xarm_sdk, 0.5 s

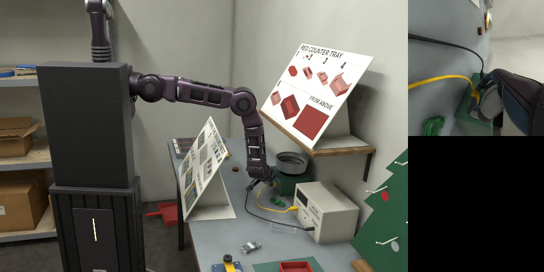R 187 -625 36, 18 -66 -73, 98 21 6, 5, tips 15 27 90, 16 50 93, 6 38 53, -9 36 47, -18 35 42. Base. Camera -1031 -401 705, 93 5 -35, 6 -100 1
arm.set_servo_cartesian([186.7, -625.3, 35.5, 175.7, 42.8, 99.1])
arm.set_gripper_position(48)
arm.move_thumb(14.8, 26.6, 90.4)
arm.move_index(15.5, 49.6, 92.7)
arm.move_middle(5.7, 38.1, 52.5)
arm.move_ring(-8.9, 36.1, 47.0)
arm.move_little(-18.5, 35.1, 42.5)
base.move(0.0, 0.0, 0.0)

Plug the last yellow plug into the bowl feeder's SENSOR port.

arm.set_servo_cartesian([187.2, -628.3, 35.5, 175.6, 42.8, 98.9])
arm.set_gripper_position(98)
arm.move_thumb(14.1, 23.4, 90.3)
arm.move_index(15.0, 52.5, 92.7)
arm.move_middle(5.7, 37.6, 53.1)
arm.move_ring(-9.1, 36.3, 46.9)
arm.move_little(-18.1, 35.1, 42.4)
base.move(0.1, -0.2, 0.0)
